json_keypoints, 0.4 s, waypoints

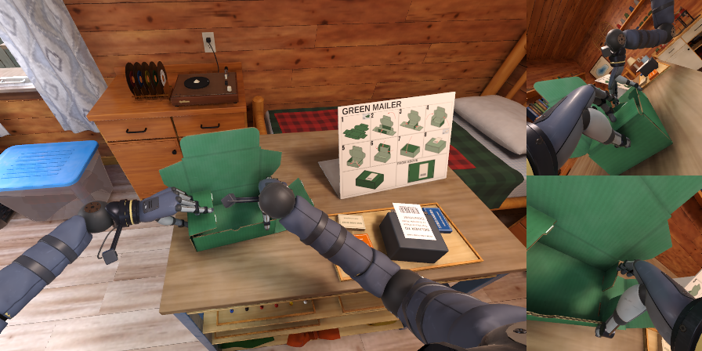R 535 -115 69, 10 -1 -100, 98 -18 10, 96, tips 15 -19 119, 20 113 120, 4 113 122, -12 114 118, -29 111 98. L 520 80 102, 15 -66 -74, 4 75 -66, 57, tips 16 1 126, 23 -94 128, 6 -48 122, -10 -40 63, -21 -39 57. Base. Head -12 46. Camera 126 -15 633, 68 -15 -72, -22 -98 0
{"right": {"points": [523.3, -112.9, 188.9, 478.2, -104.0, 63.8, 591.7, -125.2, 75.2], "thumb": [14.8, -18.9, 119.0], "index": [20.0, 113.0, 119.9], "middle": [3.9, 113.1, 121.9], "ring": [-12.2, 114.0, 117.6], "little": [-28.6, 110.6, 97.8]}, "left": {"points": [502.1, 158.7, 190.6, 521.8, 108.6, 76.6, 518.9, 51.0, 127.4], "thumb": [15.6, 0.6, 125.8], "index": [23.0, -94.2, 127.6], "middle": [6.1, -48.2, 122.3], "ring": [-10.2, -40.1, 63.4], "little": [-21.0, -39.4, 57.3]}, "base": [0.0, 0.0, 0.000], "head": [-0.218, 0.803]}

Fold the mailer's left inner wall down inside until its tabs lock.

{"right": {"points": [526.9, -113.7, 178.2, 475.9, -104.6, 55.4, 589.8, -125.8, 61.3], "thumb": [16.8, -18.4, 119.2], "index": [22.0, 98.1, 124.9], "middle": [3.9, 113.3, 121.9], "ring": [-12.1, 114.4, 117.9], "little": [-28.5, 110.7, 97.8]}, "left": {"points": [506.2, 122.7, 192.5, 523.7, 104.8, 68.4, 523.6, 32.9, 105.0], "thumb": [14.4, 0.3, 125.7], "index": [23.1, -99.1, 126.4], "middle": [6.0, -52.5, 124.2], "ring": [-10.2, -41.1, 61.4], "little": [-21.4, -39.4, 56.1]}}
